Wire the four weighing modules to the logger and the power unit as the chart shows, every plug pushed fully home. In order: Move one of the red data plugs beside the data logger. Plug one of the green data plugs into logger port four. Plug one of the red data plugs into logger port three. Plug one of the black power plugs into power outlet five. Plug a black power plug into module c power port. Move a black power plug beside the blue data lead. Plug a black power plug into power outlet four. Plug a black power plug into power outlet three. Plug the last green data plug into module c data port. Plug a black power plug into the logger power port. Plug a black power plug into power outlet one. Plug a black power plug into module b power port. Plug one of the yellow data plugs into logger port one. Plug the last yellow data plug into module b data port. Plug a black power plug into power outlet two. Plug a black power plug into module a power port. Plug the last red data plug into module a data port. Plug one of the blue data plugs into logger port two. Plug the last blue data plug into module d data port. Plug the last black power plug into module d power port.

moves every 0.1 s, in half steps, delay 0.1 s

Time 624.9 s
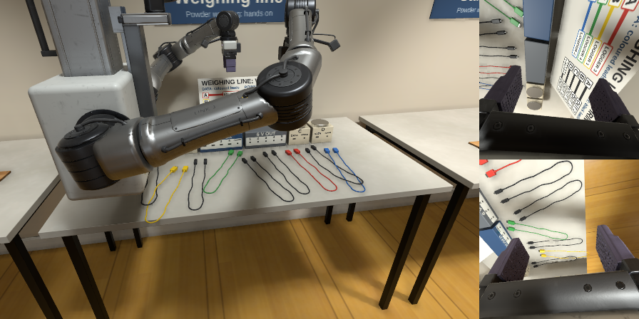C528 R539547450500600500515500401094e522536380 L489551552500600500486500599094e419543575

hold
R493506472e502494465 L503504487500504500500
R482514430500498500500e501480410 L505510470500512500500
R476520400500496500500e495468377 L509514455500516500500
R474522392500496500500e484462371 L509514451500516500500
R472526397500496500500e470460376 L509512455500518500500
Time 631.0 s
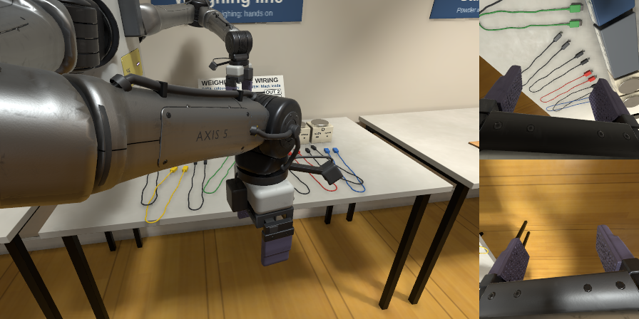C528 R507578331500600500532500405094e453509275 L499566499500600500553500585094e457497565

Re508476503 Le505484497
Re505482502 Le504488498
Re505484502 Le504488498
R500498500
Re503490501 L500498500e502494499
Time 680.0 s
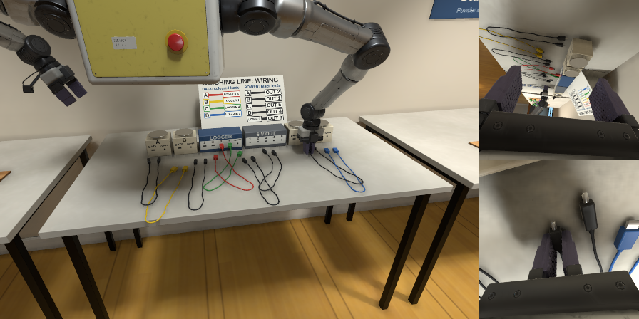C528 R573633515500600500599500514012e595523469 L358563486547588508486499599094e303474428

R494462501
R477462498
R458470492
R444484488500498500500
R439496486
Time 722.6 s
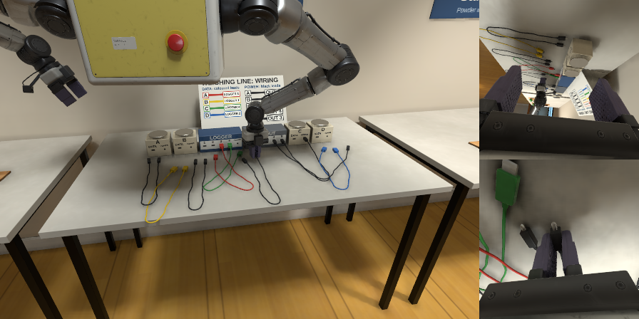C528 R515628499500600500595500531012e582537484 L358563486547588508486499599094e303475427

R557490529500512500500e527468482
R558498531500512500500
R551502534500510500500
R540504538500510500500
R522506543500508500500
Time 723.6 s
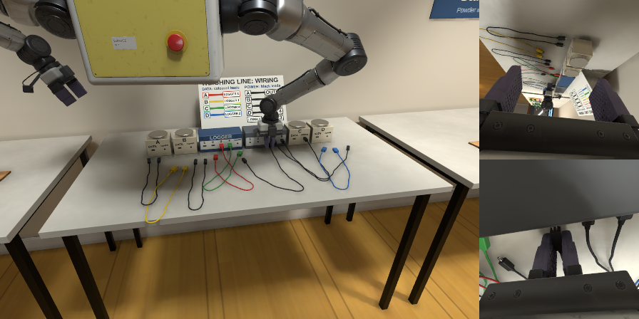C528 R531627517500600500599500516012e586530483 L358563486547588508486499599094e303475427

R497502515
R498500510
hold
hold
R500500500
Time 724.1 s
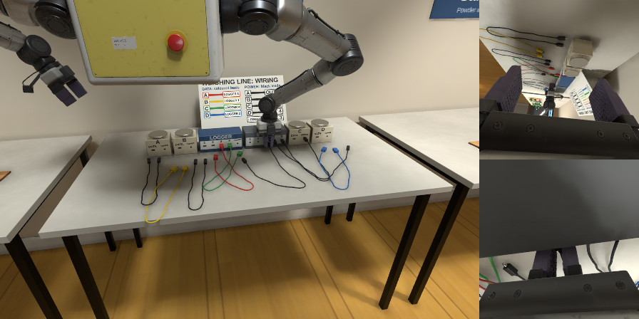C528 R530627520500600500599500516012e584531485 L358563486547588508486499599094e303475427

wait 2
R499500503
R500502504
R499502507
R498500505
R498500505
R499502507
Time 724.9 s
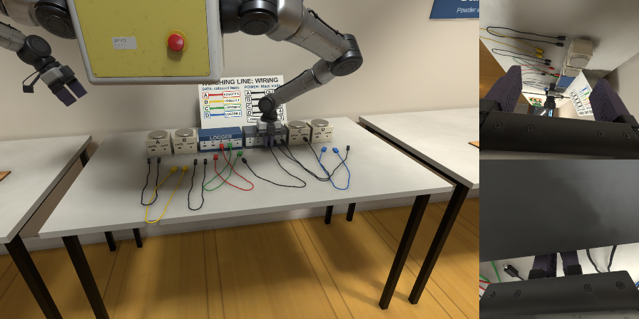C528 R530627521500600500599500516012e584531486 L358563486547588508486499599094e303475427

R498502510
R498502510
R497502508
R497502508
hold
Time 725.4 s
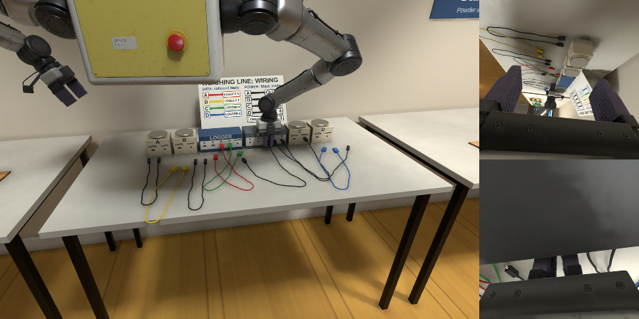C528 R530627522500600500599500516012e583531486 L358563486547588508486499599094e303475427

hold
R498502510
R497502513
R497502515
R496502518
R497502520
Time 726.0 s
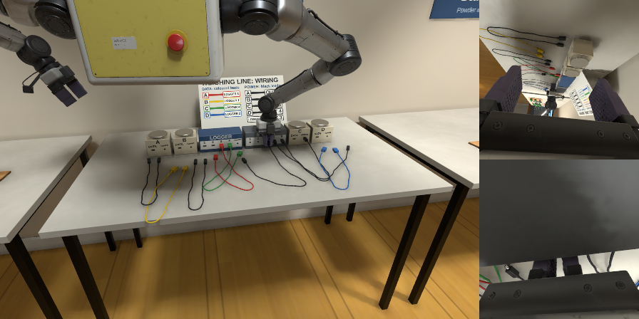C528 R530627523500600499599500516012e583531487 L358563486547588507486499599094e303475427

R495502521
R497502520
R496502522
hold
hold
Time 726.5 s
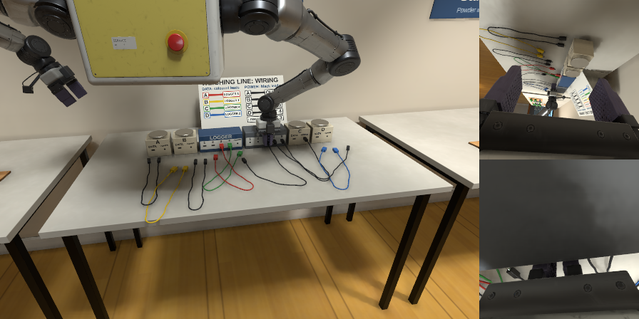C528 R530627524500600499599500516012e582531487 L358563486547588507486499599094e303475427

R496502518
R498502514
R498502510
R498502505e500496504
R500502500
R501504497
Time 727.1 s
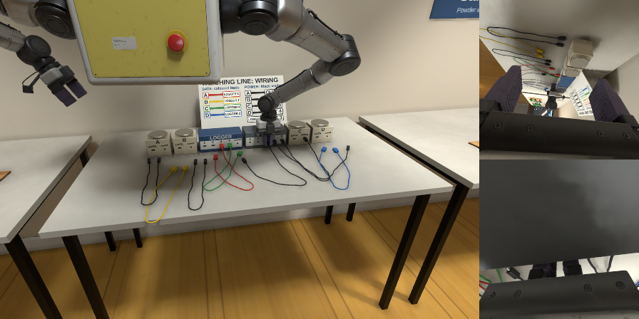C528 R530627524500600500599500516012e583531487 L358563486547588508486499599094e303475427

R500504496
hold
hold
R500502496497500499514
R500502496497500499510
hold
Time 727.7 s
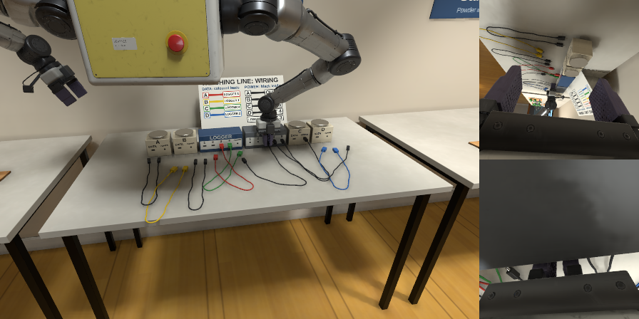C528 R530627524500600500599500516012e583531487 L358563487547588508486499599094e303475427

R500504496500500500500
hold
R500500500
hold
hold
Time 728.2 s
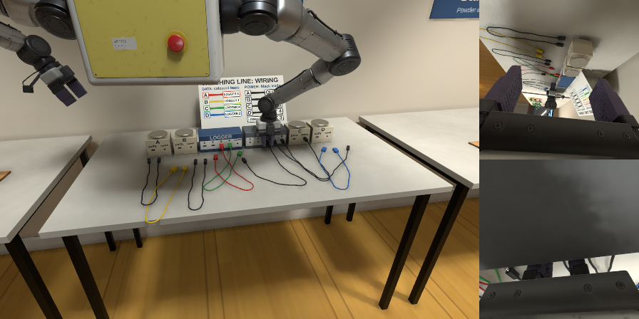C528 R530628523500600500599500516022e583531487 L358563486547588508486499599094e303475427

hold
R500492500
R502482499
R500468496
R495458491500504500500
R478456482500514500500
